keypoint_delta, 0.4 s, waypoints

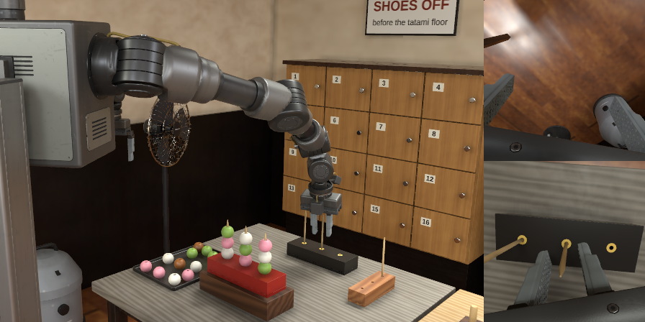R 242 558 1509, 9 98 18, 89 0 -45, 32. L -410 381 1693, 0 100 0, -99 0 15, 110. Camera 658, 0 23 97, 100 -1 0

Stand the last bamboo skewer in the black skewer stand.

R500497500 L500500500500500500500500500
